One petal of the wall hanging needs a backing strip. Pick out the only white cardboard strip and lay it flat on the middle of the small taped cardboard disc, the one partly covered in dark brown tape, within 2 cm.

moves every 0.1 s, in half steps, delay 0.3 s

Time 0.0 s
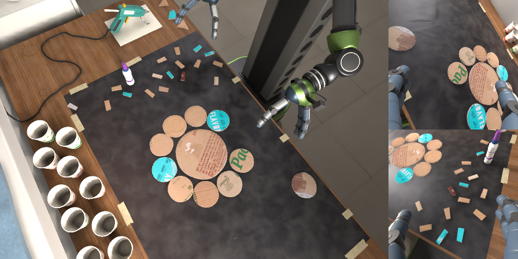C568 R506672418469573439412503548126t500425646i512574647m488574647e569589504 L570672323468572438408462504126t500575645i512426647m488426647e598589426

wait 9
R497498498498502499500t500501500i500499500m500499500 L499498497
R479484489498510492500t500505500i500495500m500495500 L487490483499506497500
R456470477493520484500t500509500i500491500m500491500 L471478463500512493500
R427454461491530473500t500511500i500489500m500489500 L452468441499520487500
R405446448486540465500t500511500i500489500m500489500 L435460423498526485500
R389444440484546462500t500511500i500489500m500489500 L420458417499530483500
R382448435485548460500t500511500i500489500m500489500 L410458415497532482500
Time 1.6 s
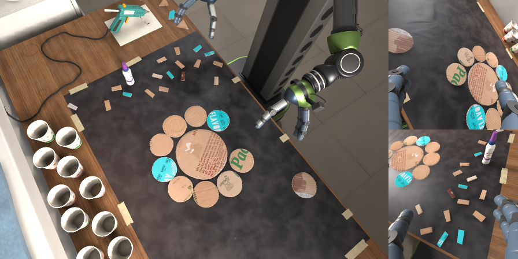C568 R503670417469573440415507552122t500430646i512569647m488569647e568589503 L568671321467572439407463507126t500575645i512426647m488426647e600590425

R379452433485550460500t500511500i500489500m500489500 L401462421497534482500
R376456434485550460500t500511500i500489500m500489500 L396464429496534483500
R376462434483550459500t500511496i500489495m500489495 L389468440498534485500
R376468434482550461500t500511492i500489491m500489491 L385472446498534485500
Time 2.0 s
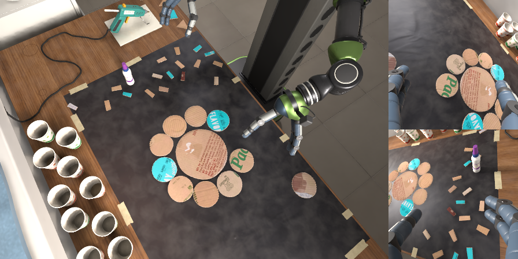C568 R485661407470575441436530571091t500445646i512553647m488553647e556594494 L554664307465575444406474524126t500575645i512426647m488426647e605594410

R375474433484552462500t500512486i500487485m500487485 L380478455498534485500
R375478433486552463500t500512487i500489488m500489488 L376482464497536486500
R373482432486552463500t500511491i500489492m500489492 L372486478497536486500
R375484433484552462500t500511496i500490497m500490497 L372488490494536487500
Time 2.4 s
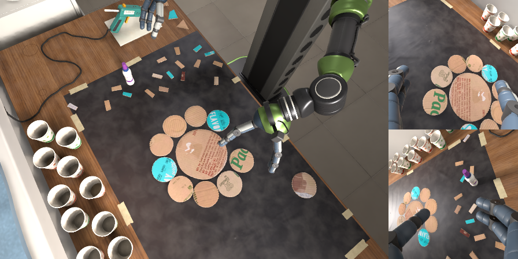C568 R467656398471577442462546580066t500457643i512541643m488541643e546595487 L538660298462577449410482539126t500575645i512426647m488426647e603595398

R375488433484552462500t500501498i500499498m500499498 L372490504494536487500
R375490436486552463500t500510495i500492497m500492497 L376492517496534488500
R388494441488546466500t500503498i500498499m500498499 L391494523496530491500
R408494451491540473500t500510496i500492498m500492498 L412496527497526493500
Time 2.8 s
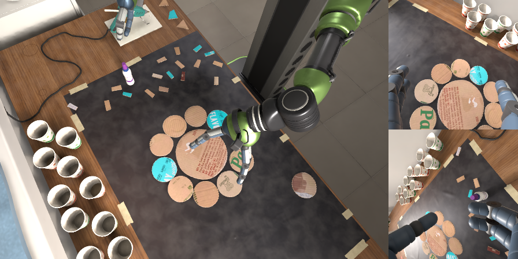C568 R446653387472578444498558582039t500471630i512527631m488527631e530595478 L518658294459579455418490557126t500575645i512426647m488426647e596595382

R441496470493526484500t500499502i500500501m500500501 L444496521
Rt500503500i500497500m500497500
Rt500497503i500502502m500502502 L493496507500504500500
R500496500500502500500t500498502
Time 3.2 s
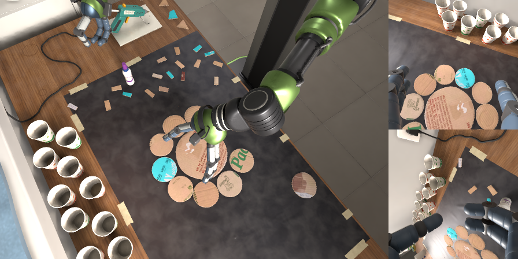C568 R427653377473579445530561573027t500478627i512522629m488522629e515590467 L499658297457581460429497570126t500575645i512426647m488426647e587593374

hold
hold
hold
hold
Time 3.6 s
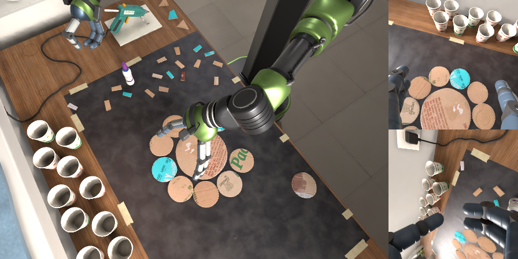C568 R423652375472579446536561570026t500478629i512521630m488521630e512589464 L496657298456581461432498573126t500575645i512426647m488426647e586592373

hold
R502496504e502508501 Le498508499
Re503516502 L501496503e500514500
Re505524503 Le499522502
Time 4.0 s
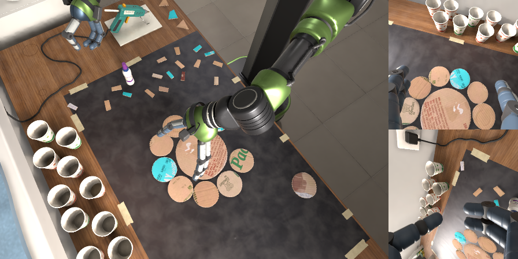C568 R423653375472579446537561570028t500477630i512522631m488522631e512589464 L496658298456581462432497573126t500575645i512426647m488426647e585592372

Re505528503 Le501526503
Re505532503 Le501530503
Re505536503 Le501534503
Re507542504 Le502540504
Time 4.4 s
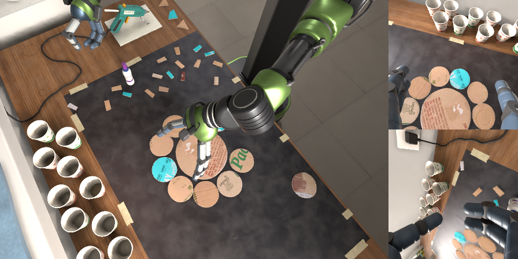C568 R423652375472579446537561570028t500477630i512522631m488522631e512591465 L496657298456581461432497573126t500575645i512426647m488426647e586594373

R502496501e507546504 Le501544503
Re507550504 Le501548503
Re505552503 Le500550500
Re505554503 Le500552500
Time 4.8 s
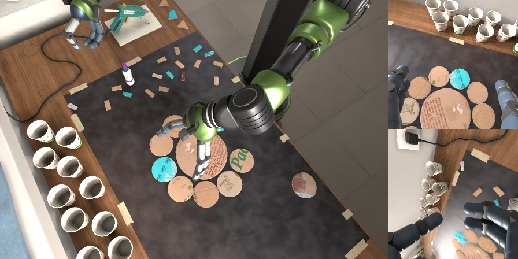C568 R423652375472579446537561570028t500477630i512522631m488522631e514599466 L495657298456581461432497573126t500575645i512426647m488426647e586601374

Re503556502 Le498554499
Re503556502 Le498554499
Re502556501 Le497554498
Re500556500 Le498554496
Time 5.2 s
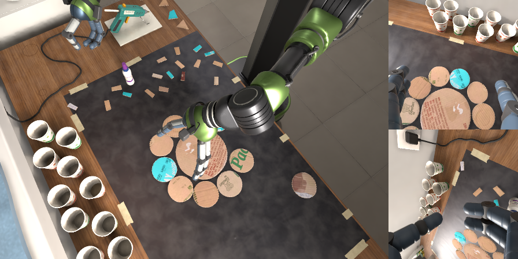C568 R423652375472579446537561571028t500477630i512522631m488522631e515605467 L496657298456581461432497573126t500575645i512426647m488426647e587607374

Re498556499 Le496554495
Re498556499 Le494554494
Re497554498 Le493554493
Re495554497 L502498501e494552491
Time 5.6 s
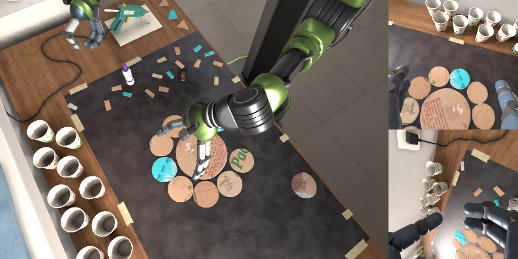C568 R423652375472579446537561570028t500477630i512522631m488522631e516614467 L495657298456581461432497573126t500575645i512426647m488426647e587616374

Re495552497 Le492552490
Re493552496 Le492552490
Re492552495 Le490552489
Re492552495 Le490552489
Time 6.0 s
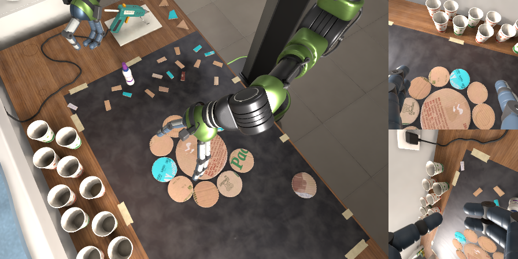C568 R423652375472579446537561571028t500477630i512522631m488522631e516623467 L495657298456581462432497573126t500575645i512426647m488426647e586625373

Re490552494 Le490552486
Re488552493 Le488552485
R501500503e488546493 Le490546486
Re490538494 L502500501e490538489
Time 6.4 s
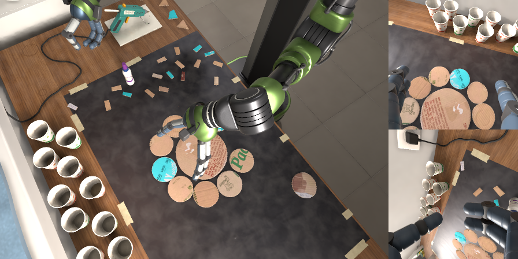C568 R423652375472579446537561570028t500477630i512522631m488522631e515632467 L496657298456581461432497573126t500575645i512426647m488426647e585634372

Re492530495 Le492530490
R502500501e493524496 Le494524491
R502500501e493518496
Re495514497
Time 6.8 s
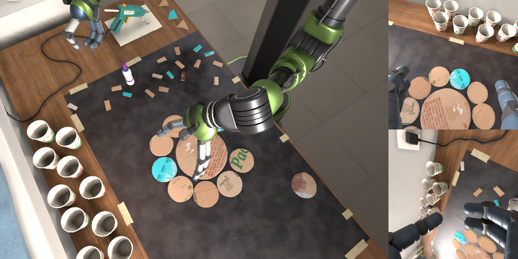C568 R423652375472579446537561570028t500477630i512522631m488522631e514640466 L496657298456581461432497573126t500575645i512426647m488426647e584641370

hold
L501500503
hold
hold
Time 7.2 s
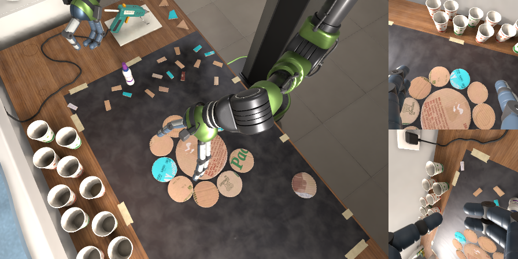C568 R423652375472579446537561570028t500477630i512522631m488522631e513644465 L496657298456581461432497573126t500575645i512426647m488426647e583645369

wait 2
L502498501
R502498501e497506498 Le496506495
Re495512497 Le494512494
Re493516496 Le493516493
Re492520495 Le492520490
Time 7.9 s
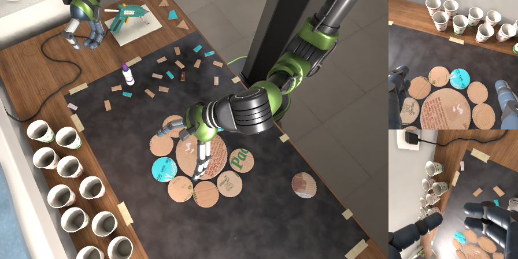C568 R423652375472579446537561570028t500477630i512522631m488522631e513644465 L496657298456581462432497573126t500575645i512426647m488426647e583645369

Re490524494 Le490522489
R501496503e488528493 Le489528488
Re486532491 Le488530485
Re486534491 L501496503e486534484
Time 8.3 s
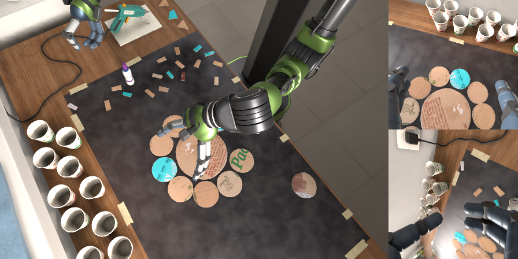C568 R423652375472579446537561570028t500477630i512522631m488522631e512647464 L496657298456581461432497573126t500575645i512426647m488426647e582649368

Re486538489 Le486536482
Re484540488 Le484538480
Re481542486 Le482540479
Re481542486 Le480542476
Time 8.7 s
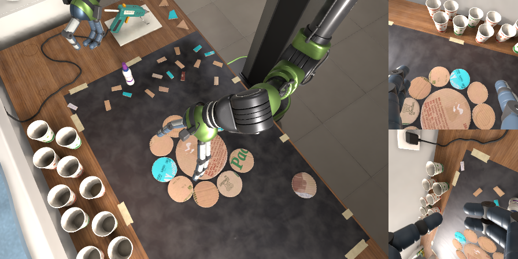C568 R423652375472579446537561570028t500477630i512522631m488522631e511651464 L496657298456581461432497573126t500575645i512426647m488426647e581652367

Re479544484 L502498501e480542476
Re477544483 Le478542474
Re477542483 Le479540473
Re477542483 Le478540474
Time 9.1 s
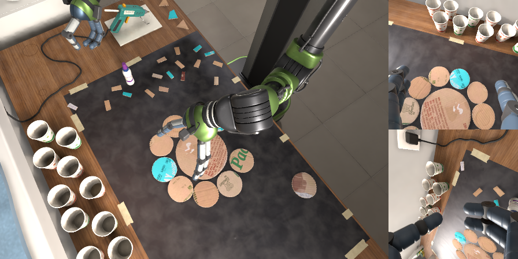C568 R423652375472579446537561570028t500477630i512522631m488522631e507660461 L496657298456581461432497573126t500575645i512426647m488426647e578661363

Re476540482 Le478538472
Re476540482 Le478538472
Re474538481 Le478536472
Re474538481 Le478536472
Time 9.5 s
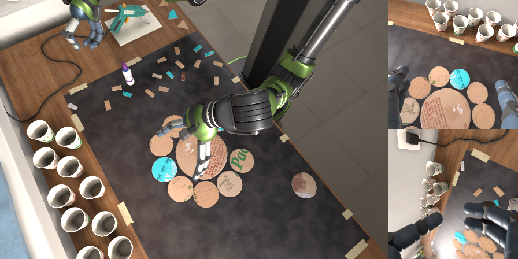C568 R423652375472579446537561570028t500477630i512522631m488522631e504667459 L496657298456581461432498573126t500575645i512426647m488426647e574667359

Re474538481 Le476534471
Re474536481 Le476534471
Re474536481 Le476532471
Re472534480 Le476532471
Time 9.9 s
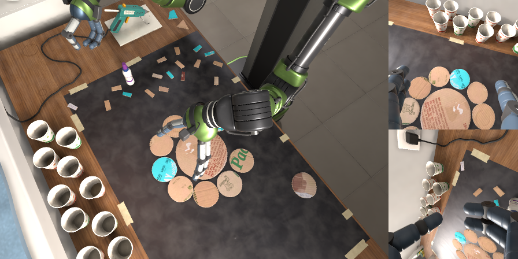C568 R423652375472579446537561571028t500477630i512522631m488522631e500673456 L496657298456581462432497573126t500575645i512426647m488426647e571673354

R502500501e472534480 Le476530471
Re476528482 Le478526474
Re479524484 L502500501e481522478
Re484518488 Le485516483
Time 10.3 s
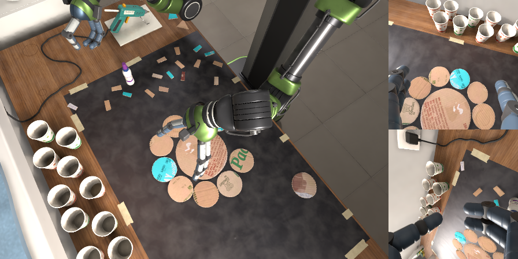C568 R423652375472579446536561570028t500477630i512522631m488522631e497677454 L496657298456581461432497573126t500575645i512426647m488426647e568677351

Re488516490 Le487514487
hold
Re492510495 L501500503e491508492
R501502503 L501500503e494506494
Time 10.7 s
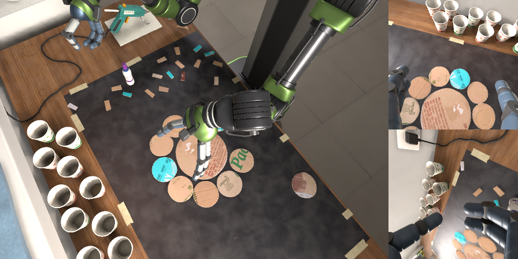C568 R423652375472579446537561571028t500477630i512522631m488522631e493682451 L496657298456581461432497573126t500575645i512426647m488426647e565681347

hold
R501500503
hold
hold
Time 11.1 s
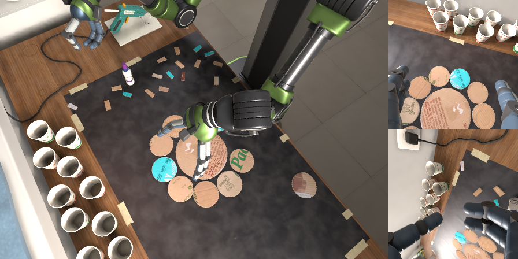C568 R423652375472579446537561571028t500477630i512522631m488522631e491684450 L496657298456581462432497573126t500575645i512426647m488426647e564683345

R480510490501500498500
R459526479505500496500
R439556469508500495500
R432584465510500495500
R434608466513500494500
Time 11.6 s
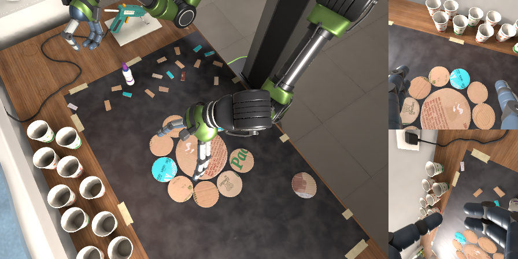C568 R420654374473580447537560571028t500477630i512522631m488522631e490683450 L496657298456581461432497573126t500575645i512426647m488426647e564683345

R441620470513500494500
R449630475513502494500
R457630478511502493500
R467620481510500495500
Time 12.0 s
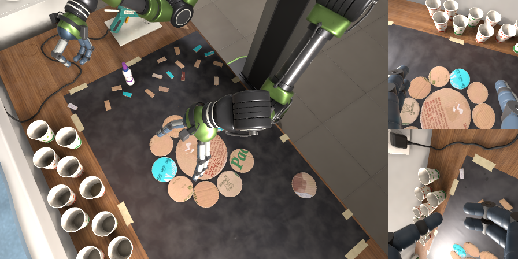C568 R410667369476584451539554574028t500477630i512522631m488522631e488681449 L496658298456581461432497573126t500575645i512426647m488426647e564683345

R475600487508500495500
R485566493506500499500
hold
hold
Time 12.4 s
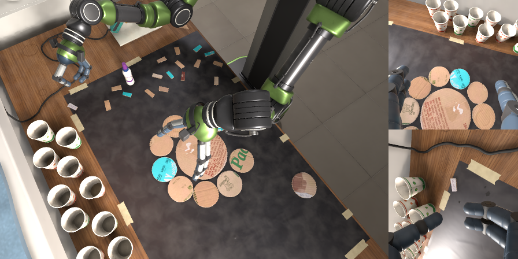C568 R403687365479588457541548578028t500477630i512522631m488522631e488680448 L496658298456581461432497573126t500575645i512426647m488426647e564683345

hold
hold
hold
hold
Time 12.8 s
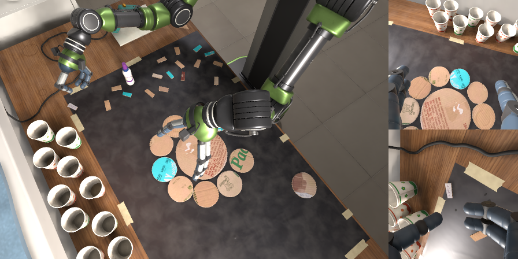C568 R402693365480589459541546579028t500477630i512522631m488522631e488680448 L496657298456581461432497573126t500575645i512426647m488426647e564683345

hold
R502498504
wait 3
R494504494508502495500t500501500i500499500m500499500
R486510484515504491500
R478518472523506486500
R473528464530508483500
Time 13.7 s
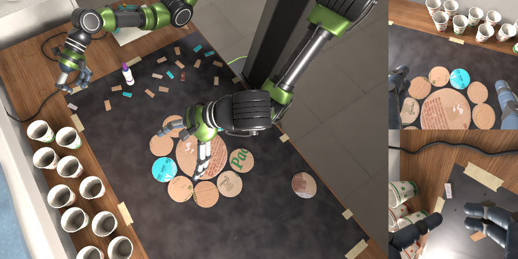C568 R402694365480589459541546579028t500477630i512522631m488522631e488680448 L496658298456581462432497573126t500575645i512426647m488426647e564683345

R471536463533510481500
R472540466536510480500
R479544473535510482500
R486544482533510485500
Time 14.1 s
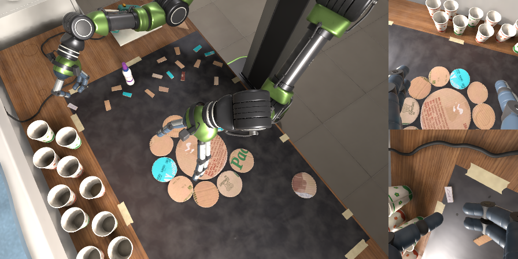C568 R399697361485594469546534582027t500478630i512521631m488521631e483673442 L496658298456581461432497573126t500575645i512426647m488426647e564683345

R494540491526508488500
R501532498519504493500
R503524502
R504518505
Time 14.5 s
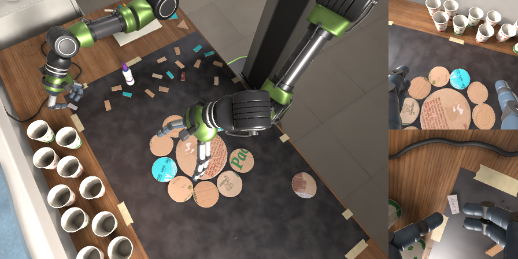C568 R395704356495599488554513583026t500478630i512521631m488521631e475654432 L496658298456581461432497573126t500575645i512426647m488426647e564683345

R504510505
hold
hold
hold
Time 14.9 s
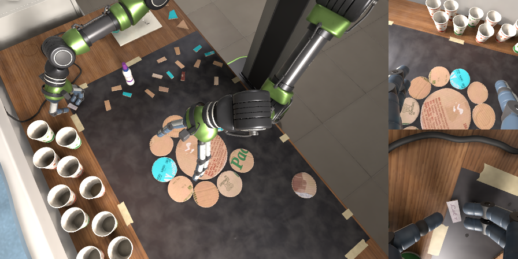C568 R394709356498600497555504583026t500478630i512521631m488521631e471640427 L496658298456581461432497573126t500575645i512426647m488426647e564683345

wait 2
R504500505
R503506507
R505510508
R505510508
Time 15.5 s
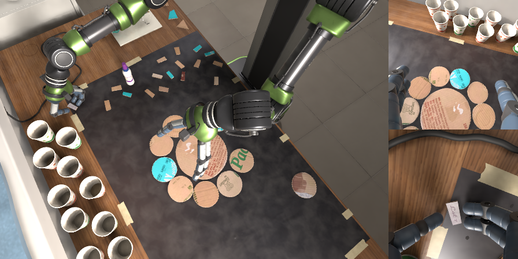C568 R394710356498600497555504583026t500478630i512521631m488521631e471639427 L496658298456581462432497573126t500575645i512426647m488426647e564683345

hold
R505510508
hold
hold
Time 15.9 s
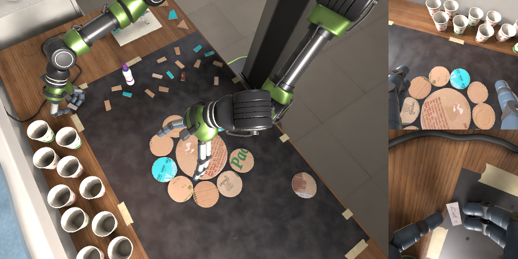C568 R394710356498600496555504583026t500478629i512521630m488521630e470636426 L496657298456581461432497573126t500575645i512426647m488426647e564683345

hold
Rt500504501i500496501m500496501
R505508508t500505500
Ri500496500m500496500
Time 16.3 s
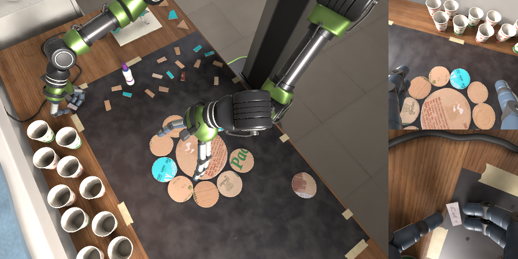C568 R394710356498600496555504583026t500478629i512521630m488521630e470635426 L496658298456581462432497573126t500575645i512426647m488426647e564683345

R506506509t500505500i500495500m500495500
Rt500505500i500495500m500495500
hold
Rt500504501i500496501m500496501
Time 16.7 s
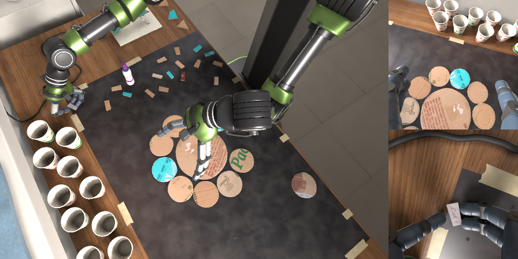C568 R394710356498600496555504583018t500482629i512517630m488517630e470635426 L496658298456581462432497573126t500575645i512426647m488426647e564683345

Rt500504501i500496501m500496501
Rt500499501i500496501m500496501
Rt500501499i500500499m500500499
Rt500503498i500499498m500499498
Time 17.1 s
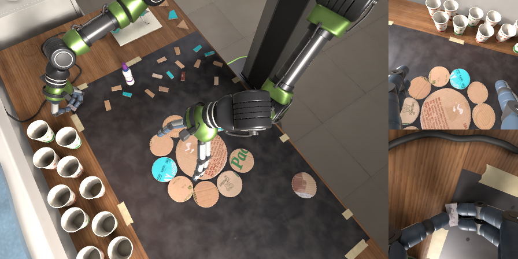C568 R394710356498600496555504583009t500487629i512512631m488512631e470636427 L496657298456581462432497573126t500575645i512426647m488426647e564683345

hold
Rt500502499
R507502507i500500501m500500501
R507494507
